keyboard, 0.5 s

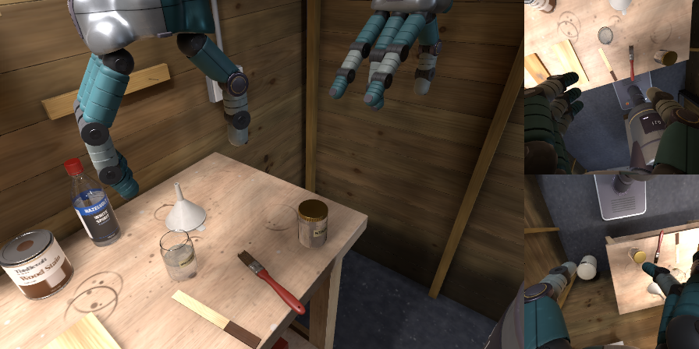R 271 249 645, -5 99 -14, -76 -13 -64, 149, tips 0 -95 233, 37 164 206, 0 83 235, -37 164 207. L -136 220 402, 0 100 0, 86 0 51, 149, tips 0 95 233, 37 -83 235, 0 -83 235, -37 -83 235. Camera 604, -4 56 82, 100 7 0

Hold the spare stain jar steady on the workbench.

R> a5 f42 s6 k12 e13 j3 x30 thumb 0 14 0 middle 0 -10 0 L> d49 f3 w38 e21 x33 thumb 0 -16 0 index 0 11 0 middle 0 11 0 ring 0 11 0
